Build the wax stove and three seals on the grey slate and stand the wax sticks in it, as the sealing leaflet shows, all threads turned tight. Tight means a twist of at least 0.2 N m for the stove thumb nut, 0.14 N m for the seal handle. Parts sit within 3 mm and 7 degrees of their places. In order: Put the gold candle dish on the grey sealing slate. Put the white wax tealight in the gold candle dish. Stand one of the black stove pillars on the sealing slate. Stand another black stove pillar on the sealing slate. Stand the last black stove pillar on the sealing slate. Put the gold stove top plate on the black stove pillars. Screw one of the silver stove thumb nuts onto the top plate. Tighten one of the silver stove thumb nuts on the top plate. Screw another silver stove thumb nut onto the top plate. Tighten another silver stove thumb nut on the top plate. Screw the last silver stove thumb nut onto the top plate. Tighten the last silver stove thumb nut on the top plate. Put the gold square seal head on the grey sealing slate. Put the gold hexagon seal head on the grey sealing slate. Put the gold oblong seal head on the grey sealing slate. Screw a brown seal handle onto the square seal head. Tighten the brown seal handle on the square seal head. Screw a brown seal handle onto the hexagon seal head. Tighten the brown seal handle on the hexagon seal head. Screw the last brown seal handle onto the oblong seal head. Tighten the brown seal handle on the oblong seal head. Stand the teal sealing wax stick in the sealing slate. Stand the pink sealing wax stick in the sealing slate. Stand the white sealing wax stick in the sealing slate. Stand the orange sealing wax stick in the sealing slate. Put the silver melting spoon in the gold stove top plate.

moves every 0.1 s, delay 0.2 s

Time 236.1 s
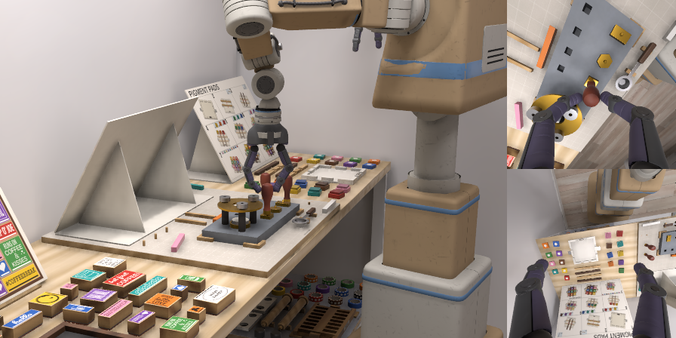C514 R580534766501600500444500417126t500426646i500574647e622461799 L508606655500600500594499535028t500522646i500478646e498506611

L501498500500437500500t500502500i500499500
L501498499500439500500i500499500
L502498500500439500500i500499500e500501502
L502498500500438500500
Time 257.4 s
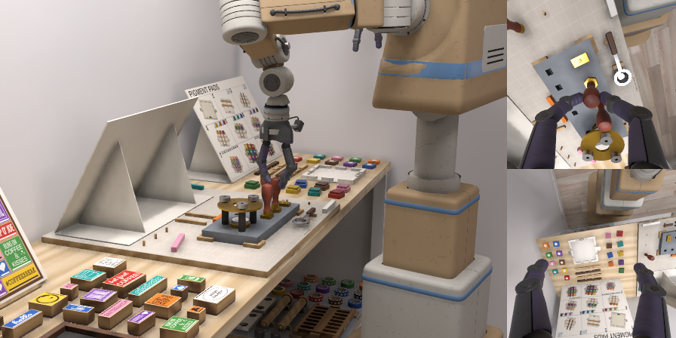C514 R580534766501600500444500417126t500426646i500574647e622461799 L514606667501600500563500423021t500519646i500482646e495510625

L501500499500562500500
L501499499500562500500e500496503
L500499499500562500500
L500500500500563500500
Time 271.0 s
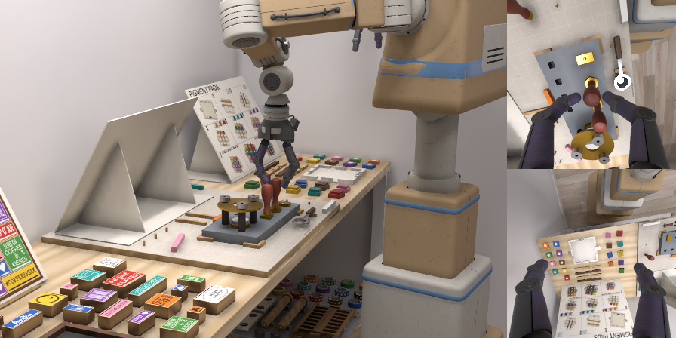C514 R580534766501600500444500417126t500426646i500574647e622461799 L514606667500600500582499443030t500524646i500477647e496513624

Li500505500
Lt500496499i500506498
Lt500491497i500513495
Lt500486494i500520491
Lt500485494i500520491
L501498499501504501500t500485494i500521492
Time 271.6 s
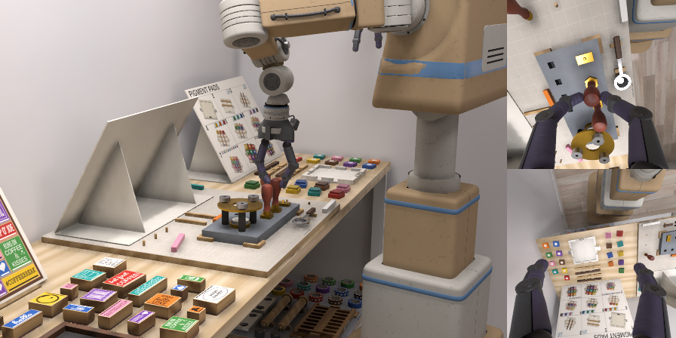C514 R580534766501600500444500417126t500426646i500574647e622461799 L514606667500600500582499443022t500520646i500482646e496513624

L501498499501525501500
L502498500500548500500e499495503
L502499500499561500500
L501499500500563500500
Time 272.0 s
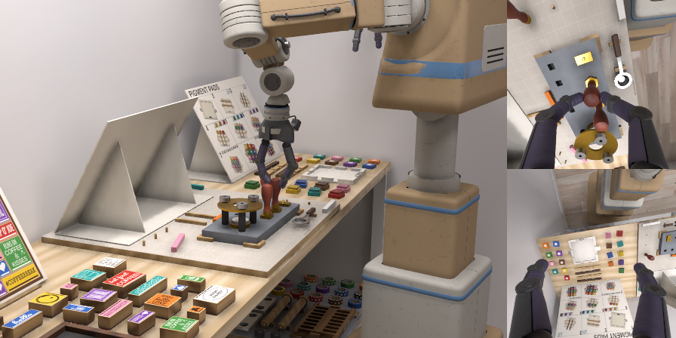C514 R580534766501600500444500417126t500426646i500574647e622461799 L514606667500600501568501426021t500519646i500482646e496512623

L501498500500563500500
L501498500500563500500e499494503
L501499500500564500500
L501498500500563500500
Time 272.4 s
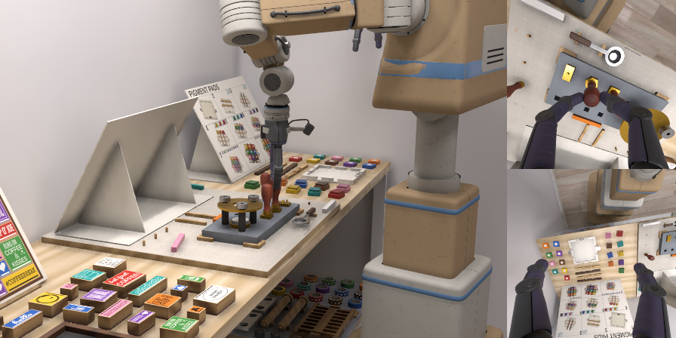C514 R580534766501600500444500417126t500426646i500574647e622461799 L514606667500600500485500401021t500519646i500482646e496511624

L501498500500563500500
L501499500500563501500e499493505
L501499500500563501500
L501498500500564500500
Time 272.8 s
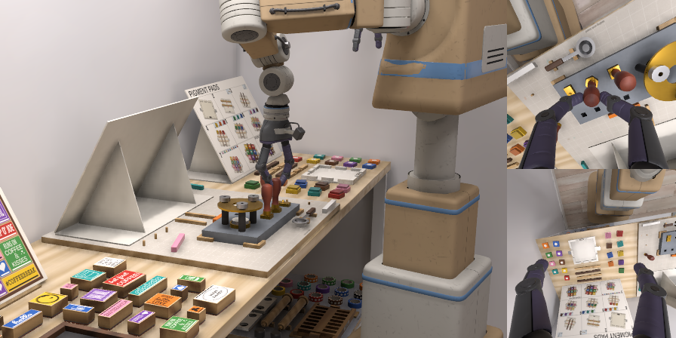C514 R580534766501600500444500417126t500426646i500574647e622461799 L514606667501600500414501449021t500519646i500482646e495509625

L501498499500564500500
L501499499500563500500
L501499499500563501500e500494505
L501498500500562501500
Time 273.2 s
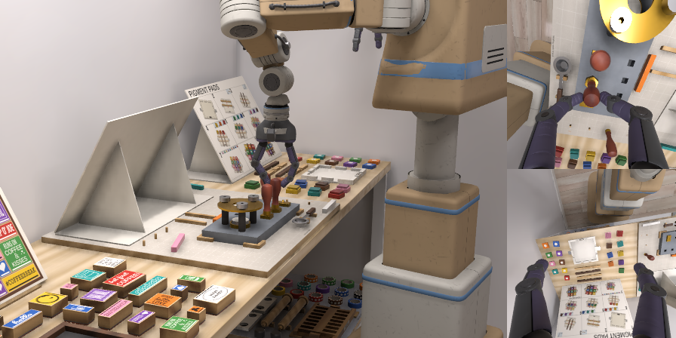C514 R580534766501600500444500417126t500426646i500574647e622461799 L514606667500600500407500536021t500519646i500482646e495507626

L501498500500564500500
L501499500500564500500
L501499500500564500500
L501498500500562500500e500494504
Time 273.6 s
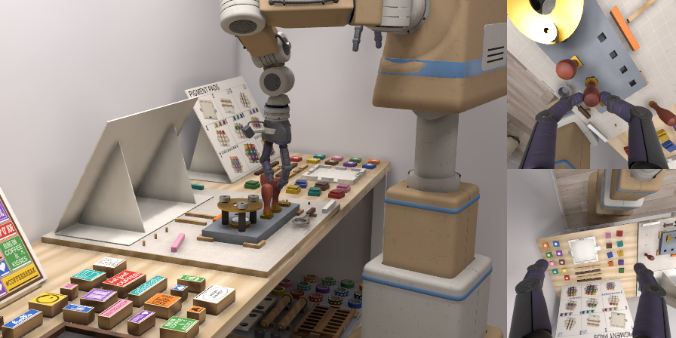C514 R580534766501600500444500417126t500426646i500574647e622461799 L514606667500600500470500595021t500519646i500482646e495505627

L501498500500563500500e499498500
L502499500501563500500
L501499500501564500500
L501499499500564500500
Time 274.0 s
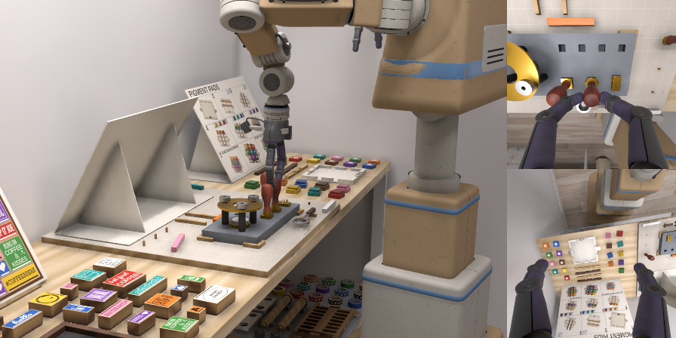C514 R580534766501600500444500417126t500426646i500574647e622461799 L514606667500600500564500577021t500519646i500482646e495505628

L501498500500564500500
L501498500500559500500
L501499500500538500500
hold
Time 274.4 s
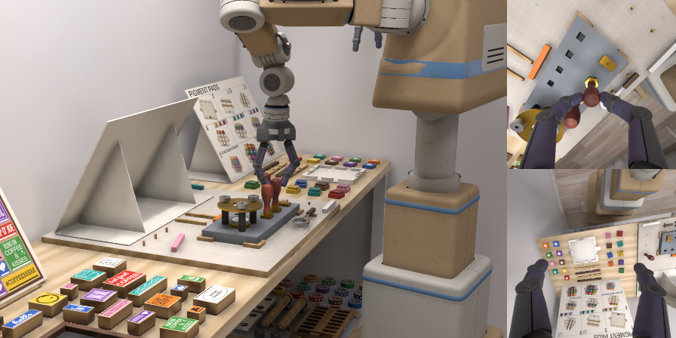C514 R580534766501600500444500417126t500426646i500574647e622461799 L514606667500600500600500509021t500519646i500482646e495504628

hold
hold
Lt500493498i500511496
L501498499500499500500t500499500i500501500
L501498499500496500500t500502500i500498500
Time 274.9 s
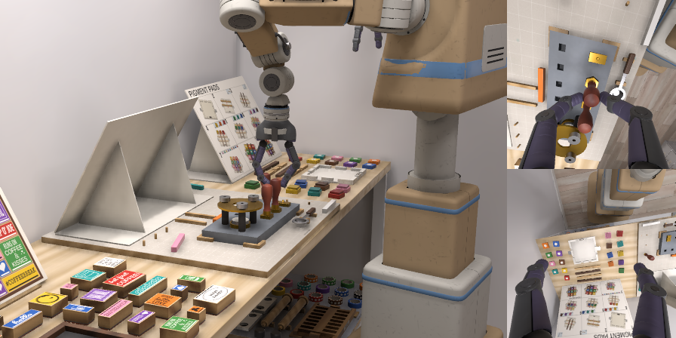C514 R580534766501600500444500417126t500426646i500574647e622461799 L514606667500600500599500486021t500519646i500482647e495504628

L501499500500491500500t500504500i500496500
L502498500500474500500
L502497500500455500500i500497500
L501497500500445500500e500502499
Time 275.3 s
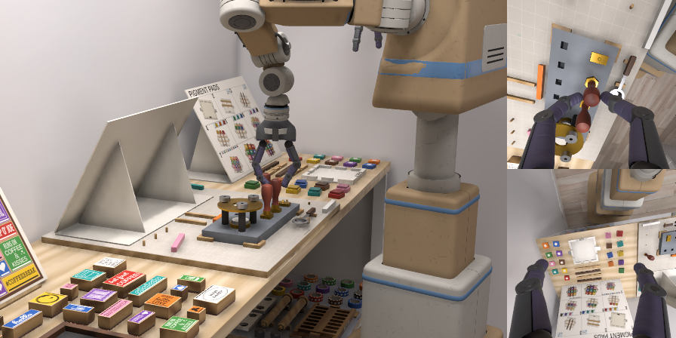C514 R580534766501600500444500417126t500426646i500574647e622461799 L514606667500600500599500512029t500524646i500478647e495504628

L501498500500443500500
L501498499500443501500t500501500i500499500
L501499499500443501500
L501499500500444500500e500503500
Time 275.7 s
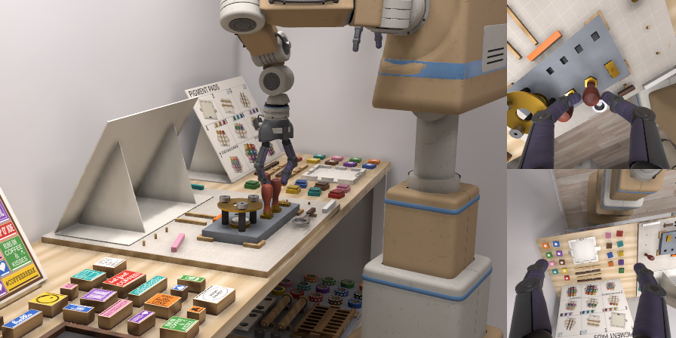C514 R580534766501600500444500417126t500426646i500574647e622461799 L514605667500600500560500580032t500524646i500476647e495505627

L501499500500442500500
L501499500500443500500
L501499500500443500500
L501499500500442500500e500503500
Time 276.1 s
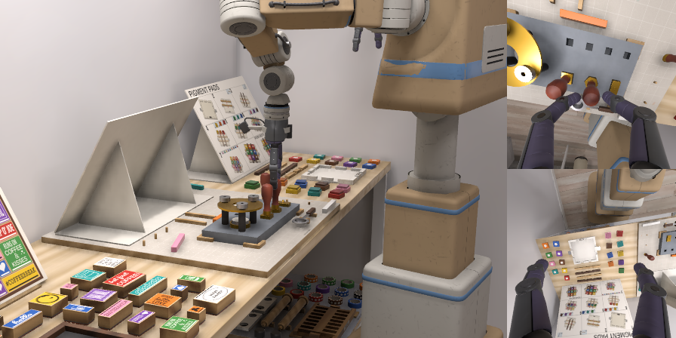C514 R580534766501600500444500417126t500426646i500574647e622461799 L514606667500600500484500599032t500525646i500476647e495507626

L501500499500446500500
L501500500500466500500
hold
hold
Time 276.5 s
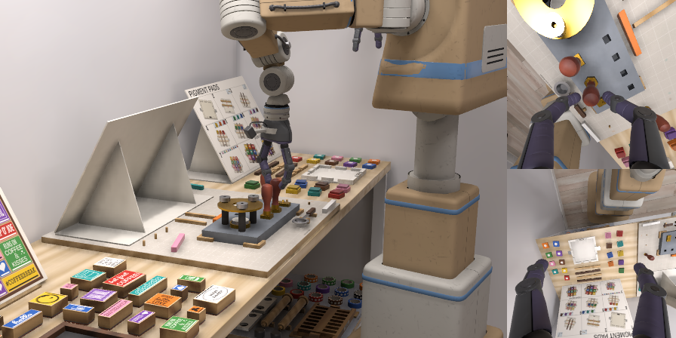C514 R580534766501600500444500417126t500426646i500574647e622461799 L514606667500600500431500573032t500525646i500476647e495509625

L502498499500500500500
hold
hold
L501499500t500495500i500506500
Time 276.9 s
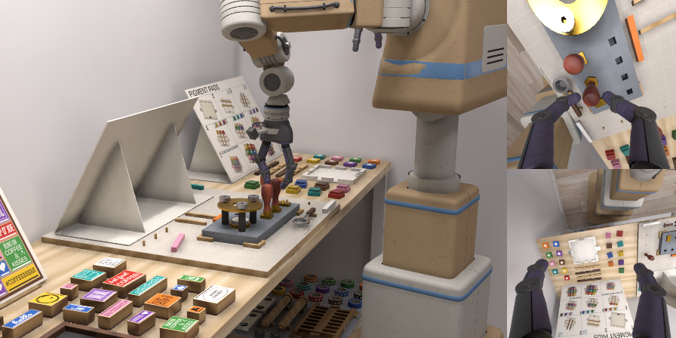C514 R580534766501600500444500417126t500426646i500574647e622461799 L514606667500600500430500571032t500525646i500476647e495509625

hold
Lt500495500
hold
Lt500490496i500516494
Lt500479491i500531485
L501499500500504500500t500472486i500540476
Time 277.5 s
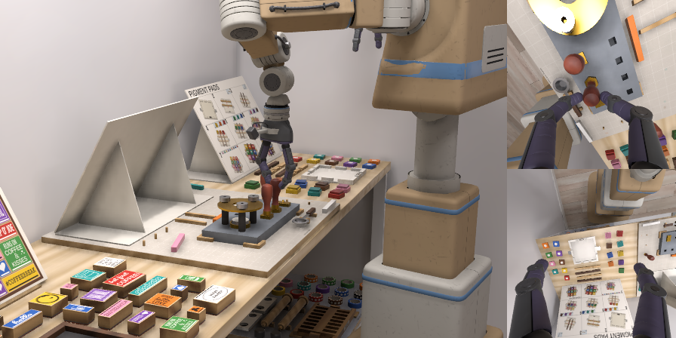C514 R580534766501600500444500417126t500426646i500574647e622461799 L514606667500600500430500571023t500520646i500481647e495509625

L501499500500522500500
L501498500500543500500t500472486i500540477
L501498500500555500500e500495505
L501498500500557501500
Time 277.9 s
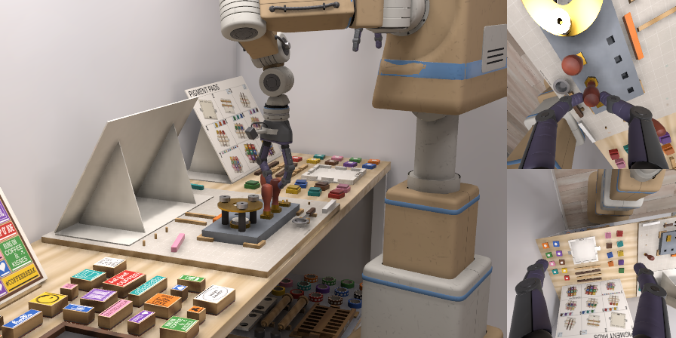C514 R580534766501600500444500417126t500426646i500574647e622461799 L514606667500600500454500589020t500518645i500482646e495508625

L501498500500556501500
L502499500500557500500e499494503
L501499500500557500500
L501498500500554500500
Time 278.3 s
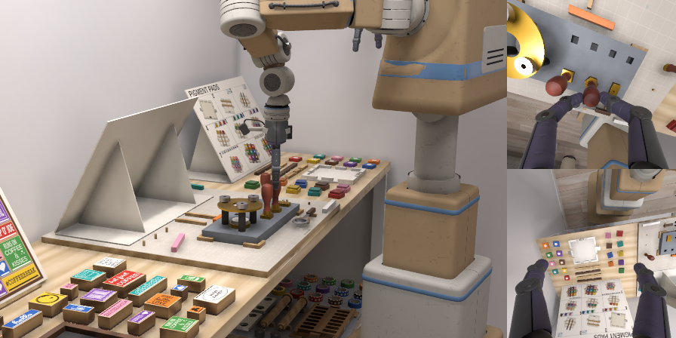C514 R580534766501600500444500417126t500426646i500574647e622461799 L514606667500600500531500595020t500518645i500482646e495506627

L501498500500535500500
L501499500500515500500
hold
hold
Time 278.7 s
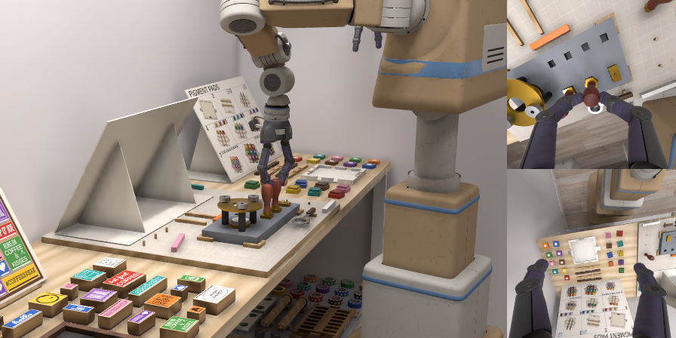C514 R580534766501600500444500417126t500426646i500574647e622461799 L514606667500600500574500568020t500518645i500482646e495505628

L501498499500505500500
L501498499500509500500
hold
L501498500500503500500
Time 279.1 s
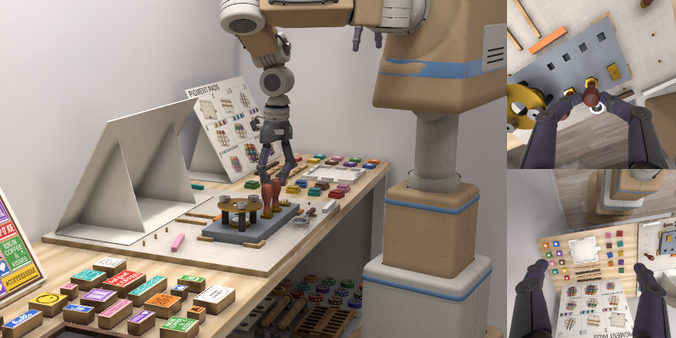C514 R580534766501600500444500417126t500426646i500574647e622461799 L514606667500600500577500564020t500518645i500482646e495505628

hold
hold
L501498500500491500500
L501498500500483500500
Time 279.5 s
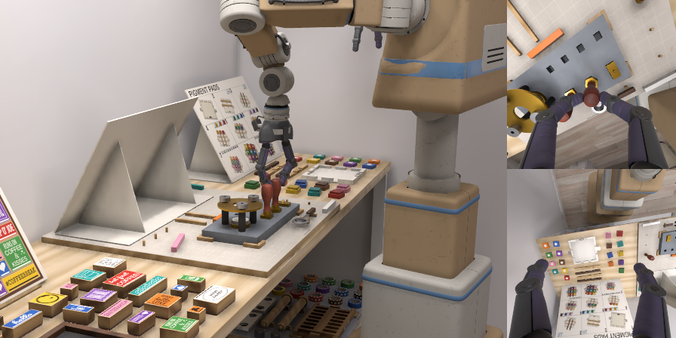C514 R580534766501600500444500417126t500426646i500574647e622461799 L514606667500600500579500561020t500518645i500482646e495505628

L501498500500486500500
hold
L502499499
hold
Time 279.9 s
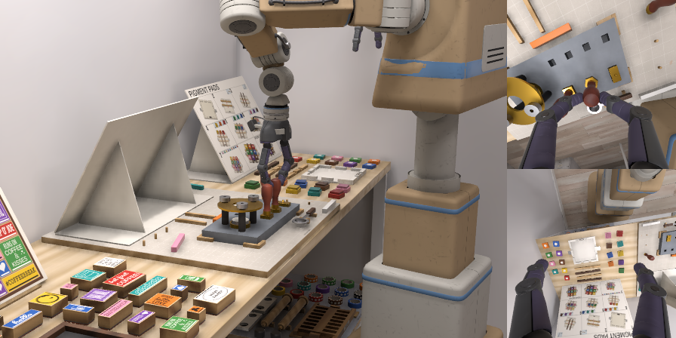C514 R580534766501600500444500417126t500426646i500574647e622461799 L514606667500600500568500574020t500518645i500482646e495506627

Lt500479491i500531485
L501498500500501500500t500493497i500512496
L501498500500502500500t500501500i500499500
L501498500t500503500i500497500
L501496500t500504500i500495500
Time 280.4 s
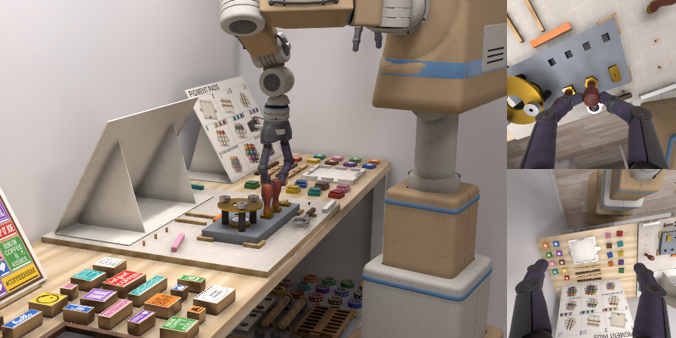C514 R580534766501600500444500417126t500426646i500574647e622461799 L514606667501600500569500573022t500520646i500481646e495506627

L501490500t500507500i500492500
L501484500500499501500i500494500
L501479500500498501500
L501477501500496500500i500499500
